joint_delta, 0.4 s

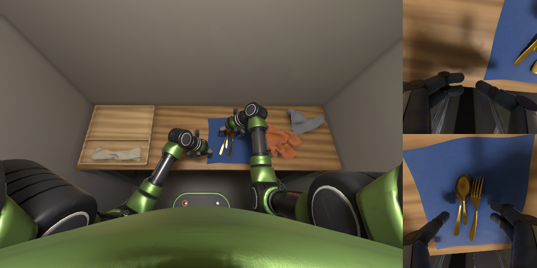R joints 1 2 91 40 -92 92, 477 -161 60, 0 0 -100, -3 -100 0, 74, tips 0 -46 145, 12 45 147, -12 45 147. L joints -27 -11 106 36 -77 114, 355 12 68, 0 0 -100, 1 -100 0, 18, tips 0 18 130, 12 -17 131, -12 -17 130. Torso joints 795. Base. Head 0 66. Camera 92 0 918, 41 0 -91, 0 -100 0

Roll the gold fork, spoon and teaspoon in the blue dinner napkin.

R501499500501501499501t500500500i500500500m500500500 L500500500500500500540t500529517i500472517m500472517 B500500500 E500500
